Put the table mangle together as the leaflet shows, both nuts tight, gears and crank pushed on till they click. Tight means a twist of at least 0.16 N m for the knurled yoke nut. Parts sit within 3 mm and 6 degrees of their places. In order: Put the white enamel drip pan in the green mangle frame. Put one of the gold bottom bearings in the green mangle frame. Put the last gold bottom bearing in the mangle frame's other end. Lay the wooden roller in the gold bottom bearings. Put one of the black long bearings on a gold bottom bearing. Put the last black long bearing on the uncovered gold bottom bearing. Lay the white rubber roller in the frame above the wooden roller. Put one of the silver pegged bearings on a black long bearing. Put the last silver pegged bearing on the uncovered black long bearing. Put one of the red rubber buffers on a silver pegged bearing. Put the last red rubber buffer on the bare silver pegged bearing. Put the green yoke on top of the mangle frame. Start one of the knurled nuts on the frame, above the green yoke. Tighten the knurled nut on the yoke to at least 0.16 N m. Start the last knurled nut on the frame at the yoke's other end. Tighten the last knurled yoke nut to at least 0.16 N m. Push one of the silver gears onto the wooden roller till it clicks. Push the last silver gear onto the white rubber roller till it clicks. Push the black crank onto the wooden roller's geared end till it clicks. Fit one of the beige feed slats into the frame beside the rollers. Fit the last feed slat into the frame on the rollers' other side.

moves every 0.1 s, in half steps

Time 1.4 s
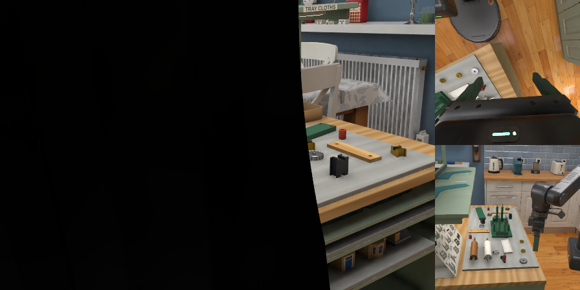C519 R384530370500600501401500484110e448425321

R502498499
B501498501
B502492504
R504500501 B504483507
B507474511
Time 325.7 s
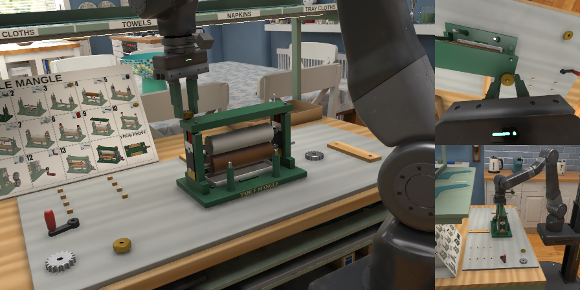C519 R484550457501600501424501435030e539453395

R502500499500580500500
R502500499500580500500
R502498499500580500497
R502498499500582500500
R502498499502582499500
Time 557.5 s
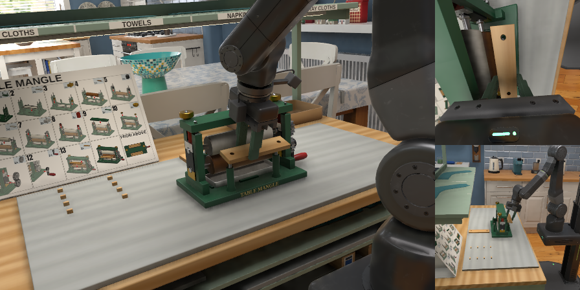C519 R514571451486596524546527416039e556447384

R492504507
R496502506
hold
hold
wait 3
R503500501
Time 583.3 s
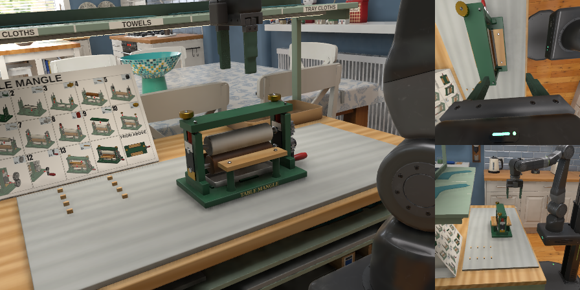C519 R511526443499600500549500413080e568445373

done
